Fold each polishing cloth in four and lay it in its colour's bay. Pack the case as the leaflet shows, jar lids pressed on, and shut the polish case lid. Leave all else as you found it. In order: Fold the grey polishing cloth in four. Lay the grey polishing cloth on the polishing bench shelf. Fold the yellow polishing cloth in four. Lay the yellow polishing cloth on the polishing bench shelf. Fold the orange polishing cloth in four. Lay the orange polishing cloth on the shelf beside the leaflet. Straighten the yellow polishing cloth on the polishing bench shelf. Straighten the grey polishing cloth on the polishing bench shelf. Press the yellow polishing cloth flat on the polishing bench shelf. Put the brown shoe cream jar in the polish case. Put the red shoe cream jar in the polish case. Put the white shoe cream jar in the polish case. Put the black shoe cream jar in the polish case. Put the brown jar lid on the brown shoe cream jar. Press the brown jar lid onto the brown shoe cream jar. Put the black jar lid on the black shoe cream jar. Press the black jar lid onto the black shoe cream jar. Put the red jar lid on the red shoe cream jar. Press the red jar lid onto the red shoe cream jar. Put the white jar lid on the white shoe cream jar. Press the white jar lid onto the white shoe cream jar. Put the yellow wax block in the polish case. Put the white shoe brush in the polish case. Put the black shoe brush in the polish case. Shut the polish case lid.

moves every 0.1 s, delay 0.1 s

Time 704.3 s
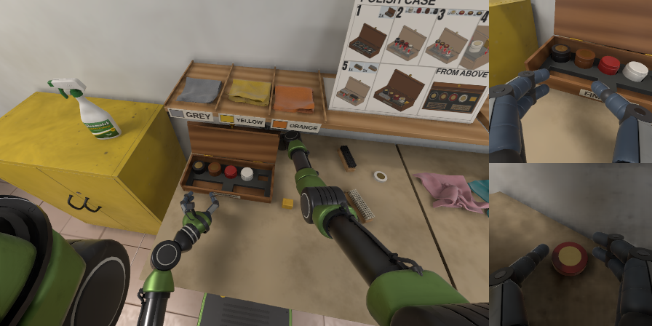C553 R513674429462539584587484547058t500462645i512537646m488537647e554624308 L460659332492532594600499508056t500537645i512464647m488464647e448634191

R500505500
R500505499
R500505499
R500505499
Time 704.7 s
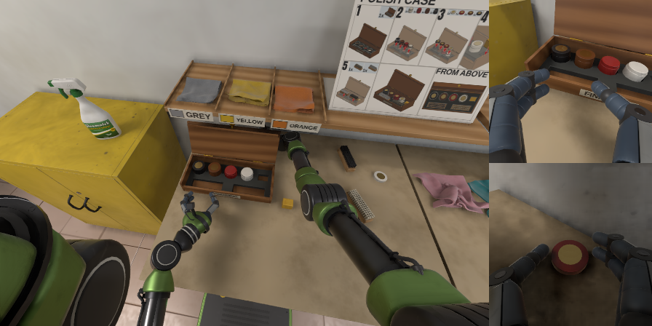C553 R513675429462539584587484547058t500462645i512537646m488537647e554622309 L460659332492532594600499508056t500537645i512464647m488464647e448634191

R500504499
hold
hold
hold
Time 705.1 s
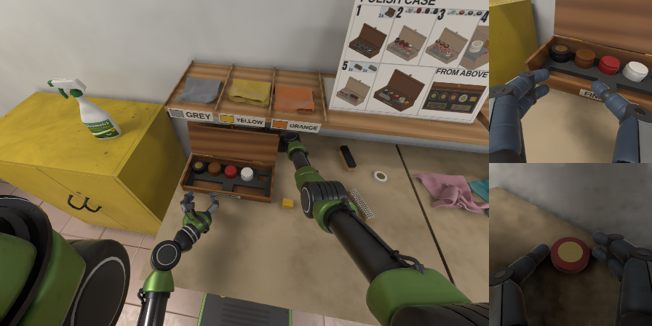C553 R513677429462539584587485547058t500462645i512537646m488537647e554621310 L460659332492532594600499508056t500537645i512464647m488464647e448634191

hold
Rt500505500i500495500m500495499
hold
Rt500501500i500499500m500499500
Rt500504500i500497500m500497500
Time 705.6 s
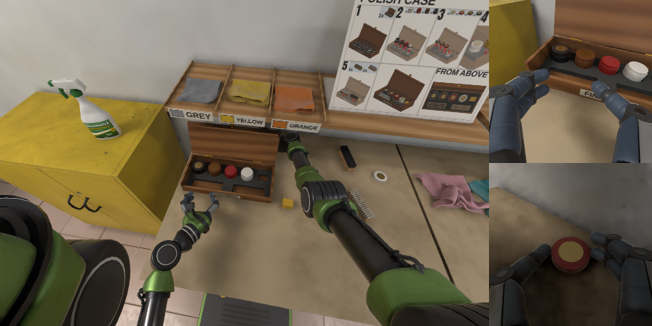C553 R513677429461539584587485547051t500465645i512533646m488534646e554621311 L460659332492532594600499508056t500537645i512464647m488464647e448634192

Rt500506499i500496499m500496499
Rm500495499
Rt500505499i500496499m500494499
hold
Ri500498500
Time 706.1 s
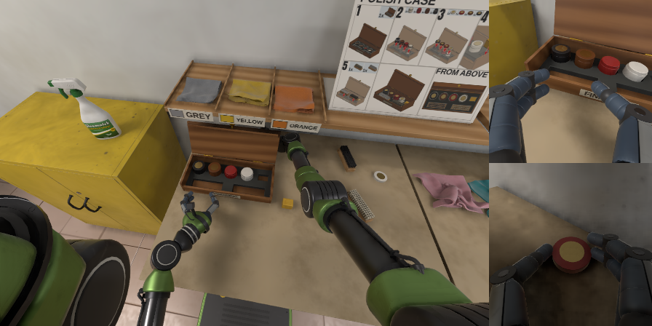C553 R513677429462539584587485547046t500468645i512529645m488534646e554621311 L460659332492532594600499508056t500537645i512464647m488464647e448634191

hold
Ri500500501m500495500
Rt500503500
Rt500502500i500501501m500496500
R500501499t500501500i500501500
Ri500502500m500496500
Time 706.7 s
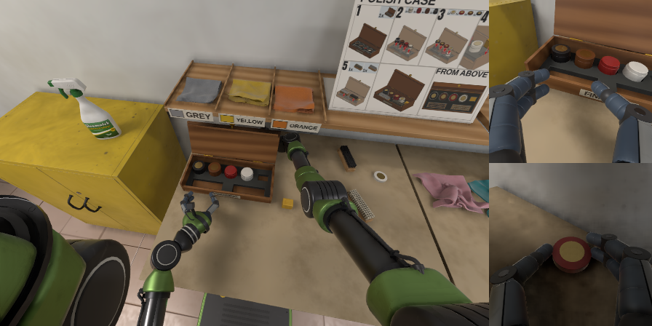C553 R513677429462539584587484547047t500468645i512529646m488534647e554621311 L460659332492532594600499508056t500537645i512464647m488464647e448634191

R500503499t500501500m500497500
hold
Ri500501500
hold
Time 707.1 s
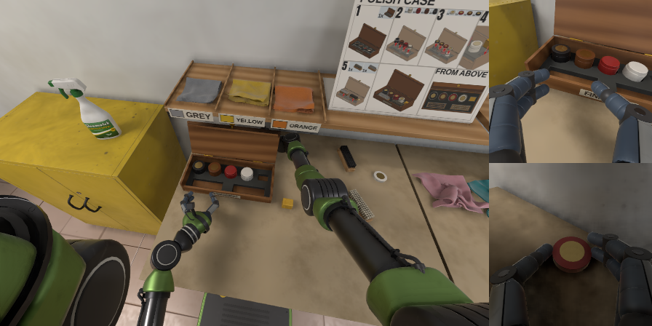C553 R513677430461538584587485547047t500468645i512530646m488534647e554619312 L460659332492532594600499508056t500537645i512464647m488464647e448634192

Rm500496499
Rm500495499
Ri500499500
hold
R500502498t500502500
R500500498
R501497498
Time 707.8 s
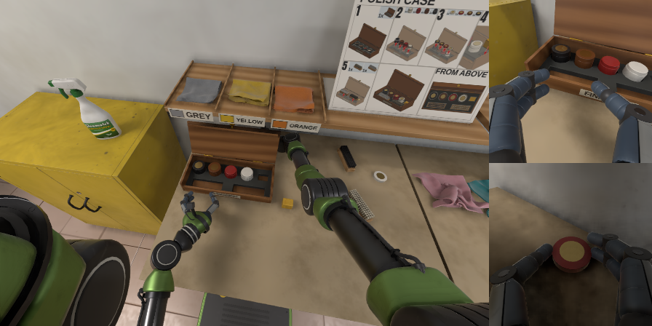C553 R513677430461538584587485547047t500468645i512530646m488534647e554619312 L460659332492532594600499508056t500537645i512464647m488464647e448634192

R501494497t500501500m500496499
R502491497500500499500i500501500
R502489497t500501500m500497500
R501490496
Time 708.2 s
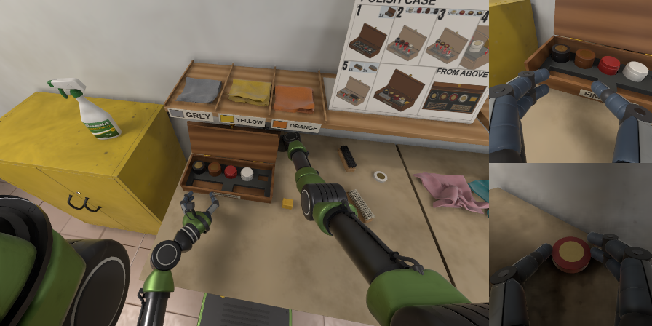C553 R514676429462539584587484547048t500467645i512530646m488533646e554622309 L460659332493533594600499508056t500537645i512464647m488464647e448634191

R501491497t500502500m500496500
R501494497t500503500i500499500
hold
hold
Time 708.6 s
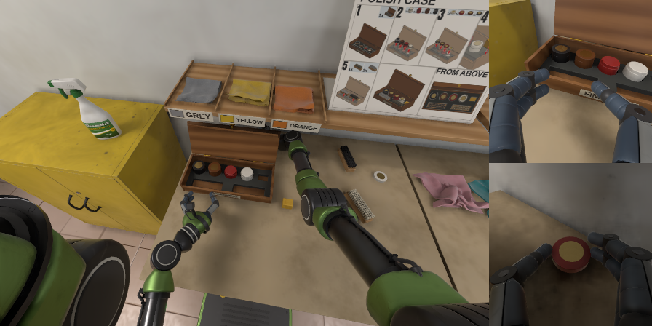C553 R514674428462539584587484547048t500467646i512530646m488533647e554625307 L460659332492532594600499508056t500537645i512464647m488464647e448634191

Rt500502499m500497499
Ri500501500
Rt500501500
Rm500497500
R503498498t500502500i500499500m500496500
R509496494500501500500t500504500m500495500
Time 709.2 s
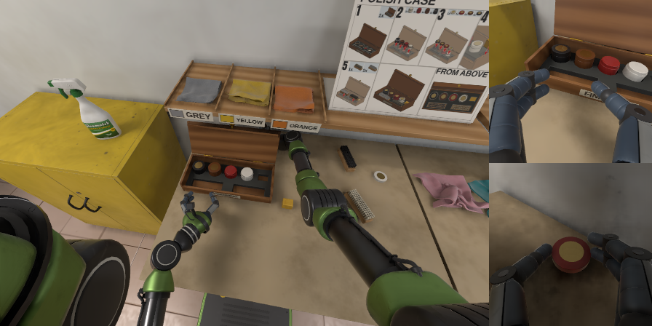C553 R514673428462539584587484547048t500467646i512531646m488534646e554625306 L460659332492532594600499508056t500537645i512464647m488464647e448634191

R516495490t500504499
R522493485500502500500m500496499
R526492481500503500500t500502499
R527492479t500501500i500501500m500497499
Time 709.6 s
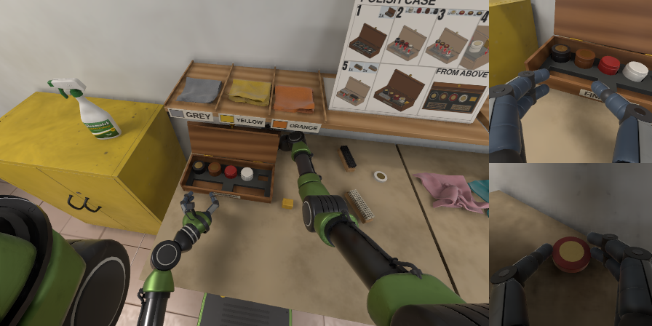C553 R518672426463539584587484546047t500468645i512530646m488534647e556630302 L460659332493532594600499508056t500537645i512464647m488464647e448634191

R528492478500503500500
R529492478501503500500t500501500
R530493477501504500500t500502500
R530495476500504500500t500503500m500496500
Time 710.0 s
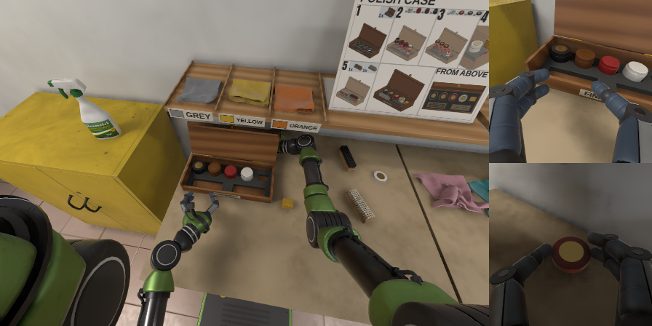C553 R526670420465540585588484544048t500467645i512530646m488533646e559637293 L460659332493532594600499508056t500537645i512464647m488464647e448634192

R529495476500504500500i500499500
R529496477500504501500
R528496477500504501500
R528495476500504500500i500501500m500497499
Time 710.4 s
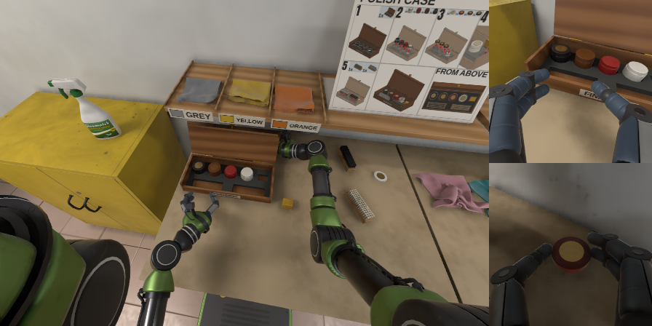C553 R537668412469539587591484539047t500467646i512530646m488534647e561643285 L460659332493532594600499508056t500537645i512464647m488464647e448634192

R526495475501504500500t500501499
R523494473501504500500
R520494471500504500500t500501500m500497500
R518494469500504500500t500503500i500499500m500496500
